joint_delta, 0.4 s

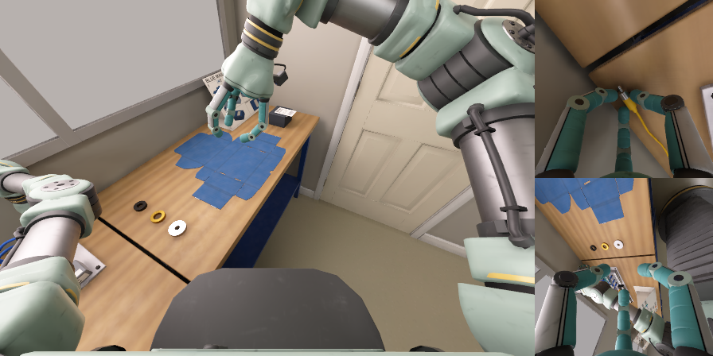R joints 112 14 -78 90 -94 99 35, 440 79 379, -3 41 -91, -96 -26 -9, 45, tips 0 -30 146, 27 16 146, -26 15 147. L joints 70 30 84 47 88 93 137, 444 733 18, 9 18 -98, -46 -86 -20, 22, tips 0 19 146, 16 -9 146, -17 -10 146. Torso joints 391. Base. Head 0 46. Camera 107 3 577, 69 0 -72, 0 -100 0

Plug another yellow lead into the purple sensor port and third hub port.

R500500500501500500500501t500500500i500500500m500500500 L499499500502501499499478t500482491i476513485m524514486 B500500500
